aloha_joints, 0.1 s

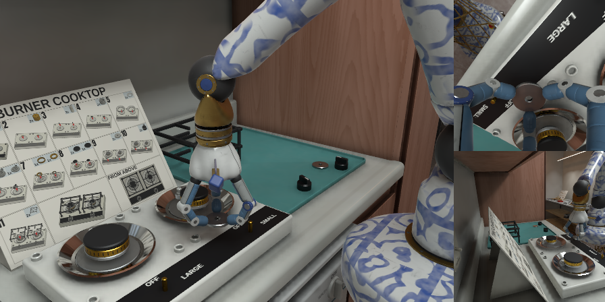R joints -52 21 -19 113 8 48 15, 394 236 90, 0 -1 -100, 97 23 0, 39, tips 0 -28 133, 24 14 133, -23 13 133. Torso joints 582. Base. Camera -45 715 472, 61 -71 -36, -76 -65 -2
[-0.899, 0.360, -0.328, 1.968, 0.137, 0.842, 0.269, 0.27, 0.000, -0.028, 0.133, 0.024, 0.014, 0.133, -0.023, 0.013, 0.133, 0.582, 0.000, 0.000, 0.000]

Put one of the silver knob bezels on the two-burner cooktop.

[-1.002, 0.415, -0.339, 1.873, 0.172, 0.886, 0.370, 0.17, 0.000, -0.021, 0.130, 0.016, 0.008, 0.129, -0.015, 0.009, 0.129, 0.582, 0.000, 0.000, 0.000]
